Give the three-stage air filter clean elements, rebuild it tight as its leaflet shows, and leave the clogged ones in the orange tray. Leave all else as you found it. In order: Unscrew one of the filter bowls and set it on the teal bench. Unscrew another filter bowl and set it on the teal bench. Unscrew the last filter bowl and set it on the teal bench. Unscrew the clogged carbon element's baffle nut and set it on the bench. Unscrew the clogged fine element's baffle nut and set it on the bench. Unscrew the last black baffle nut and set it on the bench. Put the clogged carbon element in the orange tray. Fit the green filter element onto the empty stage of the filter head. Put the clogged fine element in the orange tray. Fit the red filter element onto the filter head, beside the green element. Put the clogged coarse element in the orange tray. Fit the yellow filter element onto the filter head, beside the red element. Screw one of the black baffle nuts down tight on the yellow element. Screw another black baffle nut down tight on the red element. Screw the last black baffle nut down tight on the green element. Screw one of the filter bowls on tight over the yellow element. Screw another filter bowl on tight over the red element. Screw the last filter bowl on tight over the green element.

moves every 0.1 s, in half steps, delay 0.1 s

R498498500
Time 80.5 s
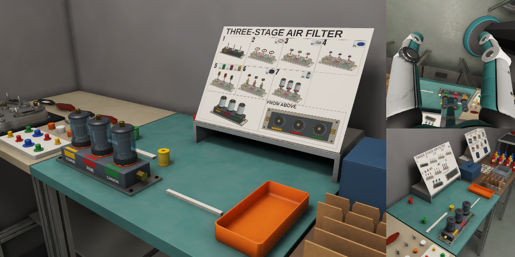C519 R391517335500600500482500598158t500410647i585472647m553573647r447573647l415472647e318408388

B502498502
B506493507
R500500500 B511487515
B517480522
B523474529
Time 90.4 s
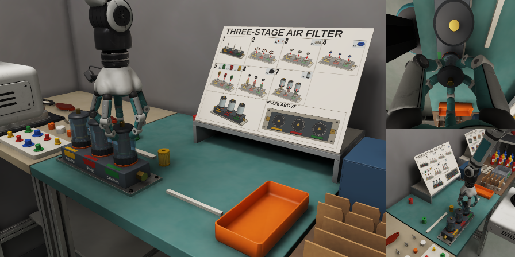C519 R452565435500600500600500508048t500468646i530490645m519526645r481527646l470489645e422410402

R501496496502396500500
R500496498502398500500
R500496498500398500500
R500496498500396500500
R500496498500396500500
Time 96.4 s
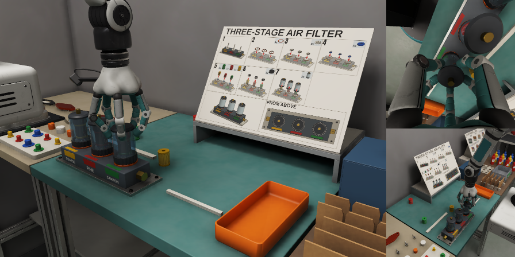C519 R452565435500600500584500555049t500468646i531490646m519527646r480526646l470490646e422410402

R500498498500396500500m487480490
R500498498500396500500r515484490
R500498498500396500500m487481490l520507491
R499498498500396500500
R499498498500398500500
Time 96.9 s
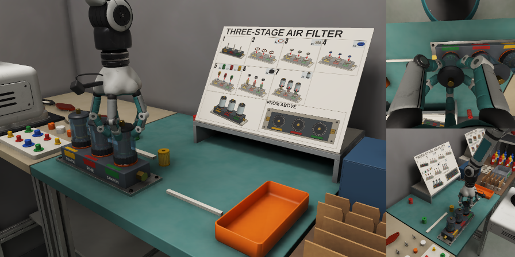C519 R452565435500600500500500600048t500469646i530490646m518527646r479525646l470490646e422410402

R499498498500398500500
R499498498500396500500
R499498498500396500500
R499498498500396500500
R499498498500396500500
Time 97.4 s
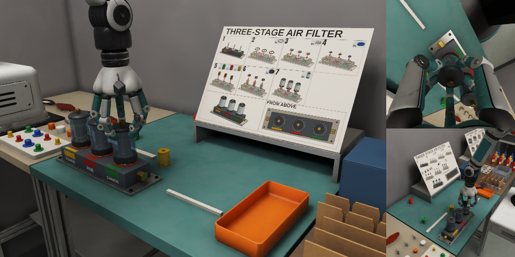C519 R452564435500600500417500556048t500469646i530490646m518527646r479525646l470490646e422410402

R499498498500396500500i478506490r516485490l520508491
R499498498500396500500
R499498498500396500500
R499498496500406500500
R499498496500444500500
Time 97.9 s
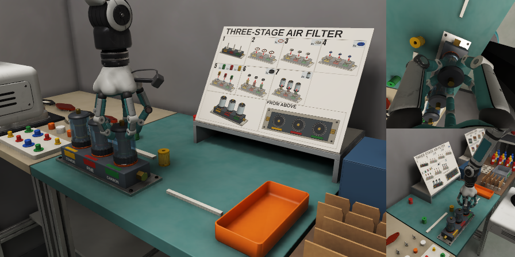C519 R452564435500600500407500462048t500469646i530490646m519527646r480525646l470490645e422410402

hold
hold
Rt500515494i479507490m487482490r515485491l519507491
R499498496500502500500t500507497i490503496m493491496r507493496l509503496
R499498496500504500500t500499500i500500501m500500501r500499500l501500500
R499498496500506500500i501500500m500501500r500501500l499500500
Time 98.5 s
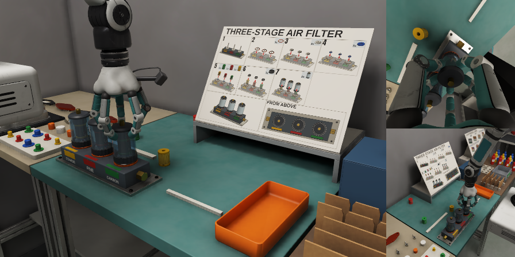C519 R452564435500600500414500449049t500468646i531490646m519527646r480525646l470490646e422410402

R499498496500506500500m500501500r500501500
R500500498502508500500t500500499i500500499m500501499
R500500498502514500500t500499500i501500500m501501500r499501500l499500500
R499498496500548500500t500497500i503500500m502503500r498503500l497499500
R499498498500584500500t500497500i504500500l497498500
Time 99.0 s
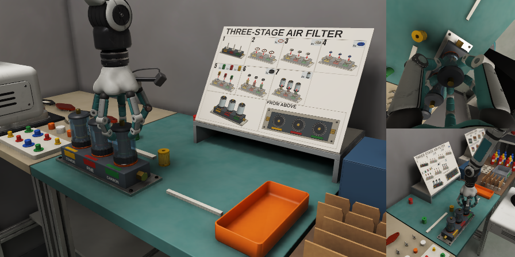C519 R452564435500600500409500459054t500466646i533489647m520529646r479527646l467490646e422410401

R500500498500600500500t500497500i502500500m501501500r499501500
R500500498500602500500t500499500i501499500r500501500
R500498498500604500500t500499500i501499500r500501500
R500498498500604500500m501500500l499500500
R500498498502602500500i501500500r500501500
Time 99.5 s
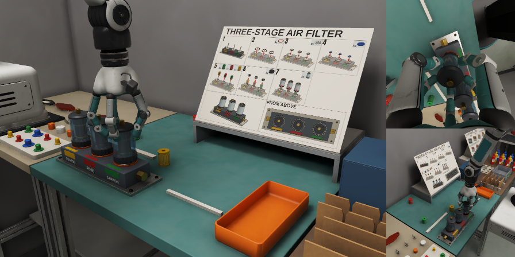C519 R452564435500600500414500551059t500462646i536488647m522531646r478530646l465488646e422410402

R500498498502602500500r500501500
R500498498500602500500
R500500498500602500500
R500500498500602500500
R499498496500604500500
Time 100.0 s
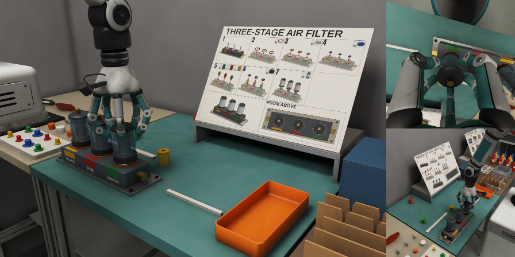C519 R452564435500600500494500600060t500462646i536488647m523531646r478531646l464488646e422410402

R499498498500604500500
R500498498502602500500
R500498498502602500500
R500498498500602500500
R500500498500602500500
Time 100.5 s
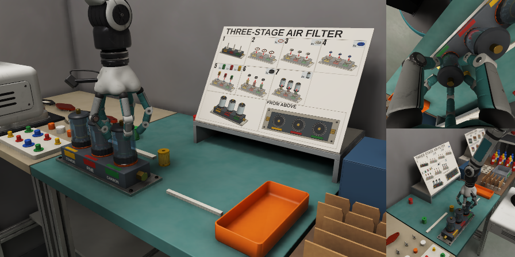C519 R452564435500600500580500561060t500462646i536488647m523531646r478531646l464488646e422410401

R500500498500602500500
R499498496500604500500
R499498498502590500500
R500498498502550500500
R500500498500516500500
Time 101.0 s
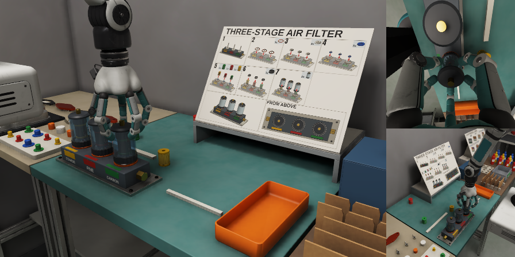C519 R451564435500600500597500477060t500462646i536488647m523531646r478531646l464488646e422410401

hold
hold
R501498496500496500500t500501500i498501500m498498500r501498500l501500500
R501498496500492500500t500505500i495502500m497496500r503496500l504501500
R500498498500490500500t500508500l508502500
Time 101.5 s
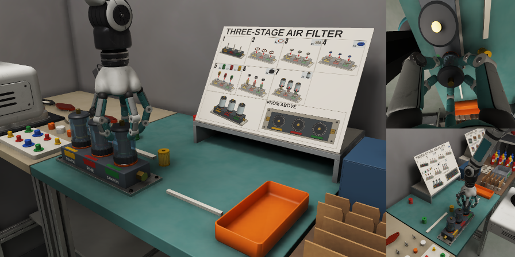C519 R452564435500600500597500476058t500463646i536488647m522530646r478530646l464488646e422410402

R500498498500488500500t500504501i495501500m497496500r503496500l503501501
R499498498500478500500t500499500i495501500m497496500r503496500l504501500
R500498498502462500500t500503498i495501498m497496498r503496498l504502498
R500500498500434500500t500510495i487504494m492489494r508489494l513505494
R499500498500410500500t500516494i479507490m487482490r513483490l520507490
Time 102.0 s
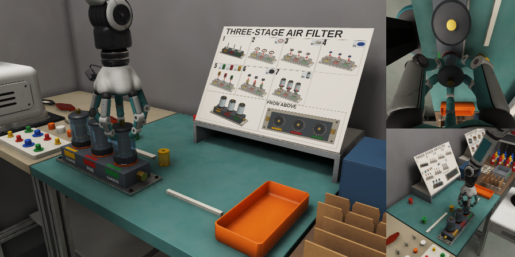C519 R452564435500600500600500501050t500467646i531490647m519527647r480527647l469489646e422410401

R499498498500398500500t500516494i478507489m487481490r514482490l521508490
R500498498500396500500
R500498498500396500500
R500498498500396500500i479506490
R500498498500396500500
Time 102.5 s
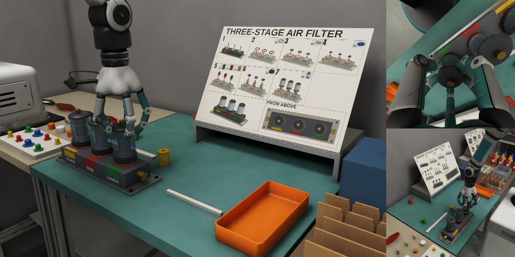C519 R452564435500600500556500583048t500468646i530491646m518526646r480526646l470489646e422410402

R500498498500396500500
R500498498500396500500
R499498498500396500500
R499498498500396500500
R500498498500396500500
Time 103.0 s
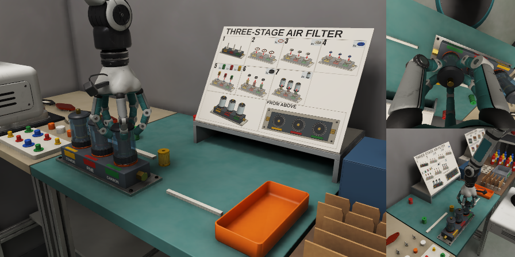C519 R452564435500600500462500592048t500468646i530491646m518526646r480526646l470489646e422410402

R500498498500396500500
R499496498500398500500
R499496498500398500500
R500494498500396500500
R499494498500396500500
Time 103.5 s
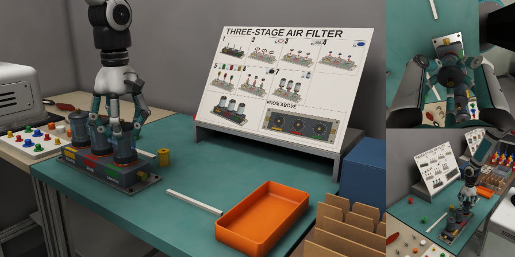C519 R452564435500600500402500520048t500468646i530491646m518526646r481526646l470489646e422410401

R499494498500396500500
R499492498500406500500
R501496496500444500500
hold
hold
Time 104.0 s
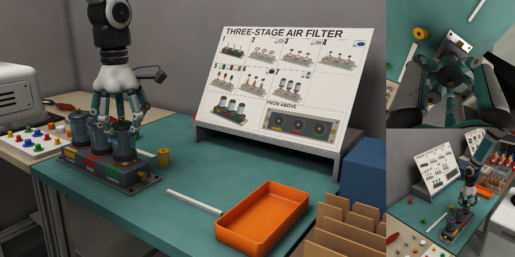C519 R452563435500600500415500448048t500468646i530490646m519526646r481526646l470490646e421410401

R500494498
R499470498
R499444498
R499422498
R501412496500504500500
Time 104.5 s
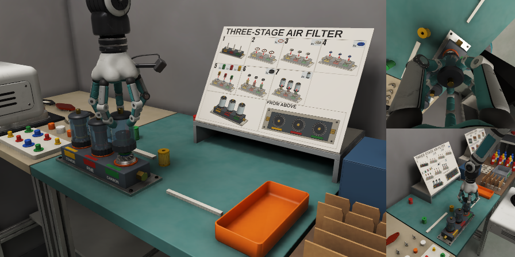C519 R452555435500600500414500448048t500468646i530490646m519526646r481526646l470490646e416407396

R506432493500526502500
R509460488500554502500
R520482478500582502500m486483490l520509490
R528494468500600500500
R535506457500608500500
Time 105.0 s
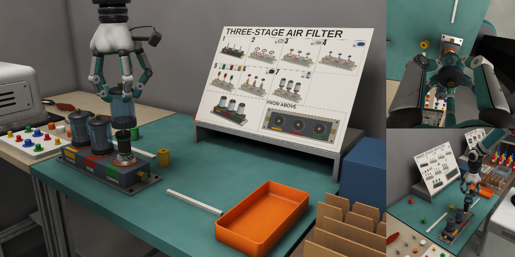C519 R455542432500600500400500494048t500468646i530490646m519526646r481526646l470490646e407404384

R541514450500610500500
R546522445498608500500
R547528443498608500500
R547534443500608500500
R546536445500608500500
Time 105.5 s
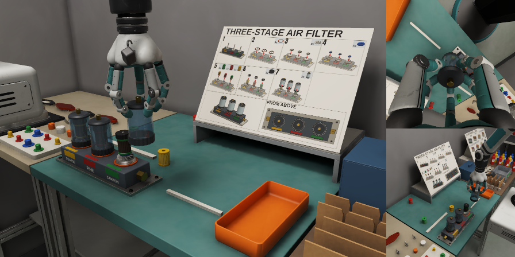C519 R466548418499600500444499583048t500468646i530490646m518526646r481526646l470490646e412405385

R544538447498608500500
R541542450498608500500t500515493i480507490
R538550454499608498500
R535556457499608498500
R529560466498608500500
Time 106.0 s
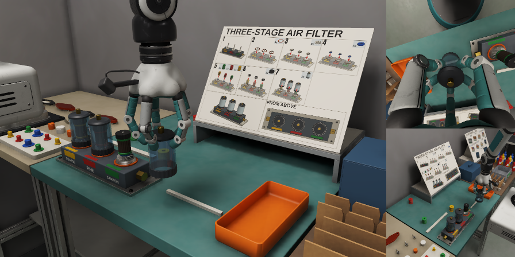C519 R478560405500600500543500590048t500469646i530491646m518526646r481526646l470490646e428409387

R521560474500606500500
R512554484500590498500
R504548491499568498500
R501536496498538500500
R498522500
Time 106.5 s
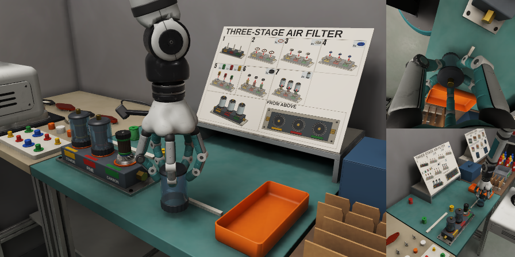C519 R482576400500600500595500530048t500469646i530491646m518526646r481526646l470490646e445418389

R496510499
R497502497500500498500
hold
hold
hold
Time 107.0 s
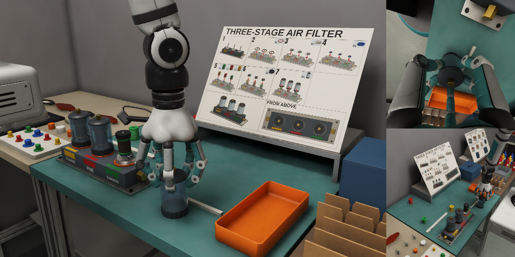C519 R482578400500600500596500528048t500469646i530491646m518526646r481526646l470490646e448420390

hold
R500500500
R500500502
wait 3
R499498498502502500500t500508497i490504496m493491496r507490496l511504496
R499498498502504500500t500499500i499500500m500499500r500499500l501500500
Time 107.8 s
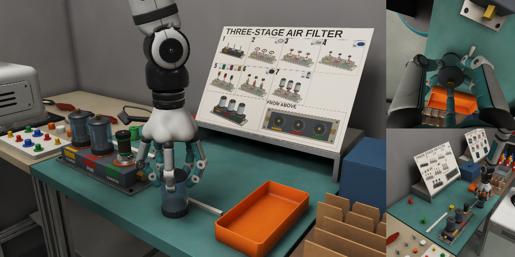C519 R482578400500600500596500528048t500469646i530491646m518526646r481526646l470490646e448420390

R499498498500506500500i501500500m500501500r500501500l499500500
hold
R498500500500502500500t500500499m500500499r500500499l499500500
Rt500499500i501500500m500500499r499500500
Rt500497500i503499500m502502500r498502500l497499500
